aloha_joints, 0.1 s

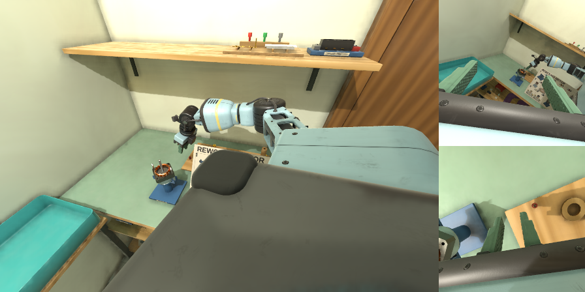R joints 83 68 -83 80 -99 59 11, 535 -516 130, 34 1 -94, 3 -100 0, 28. L joints 3 42 64 137 -56 75 -7, 274 349 470, 62 -78 -7, -75 -62 21, 110. Torso joints 497. Base. Head -61 39. Camera 83 -75 633, 38 -68 -63, -87 -49 0
[0.054, 0.740, 1.123, 2.396, -0.979, 1.314, -0.125, 1.00, 1.449, 1.192, -1.443, 1.395, -1.728, 1.024, 0.197, 0.26, 0.497, 0.000, 0.000, 0.000, -1.063, 0.676]

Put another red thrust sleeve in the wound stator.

[0.054, 0.740, 1.123, 2.396, -0.978, 1.314, -0.126, 1.00, 1.374, 1.161, -1.424, 1.215, -1.601, 0.922, -0.112, 0.26, 0.497, 0.000, 0.000, 0.000, -1.062, 0.676]
